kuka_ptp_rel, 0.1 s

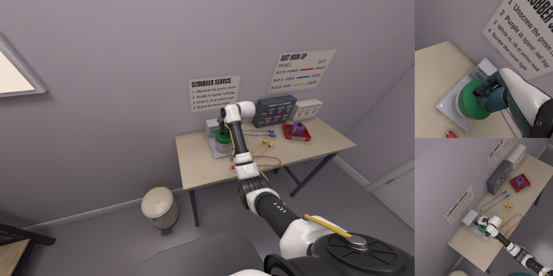R joints 38 9 87 15 -87 -9, 610 -272 149, 1 0 -100, 98 17 1, 10, tips 16 34 124, 21 60 126, 4 58 125, -13 56 122, -28 55 109. Torso joints 402. Base. Camera 77 -26 658, 69 -19 -70, -27 -96 0

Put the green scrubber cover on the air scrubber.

PTP_REL {A1 -0.43, A2 -0.09, A3 -0.12, A4 -0.25, A5 0.75, A6 0.10}
GRIP(0.0)
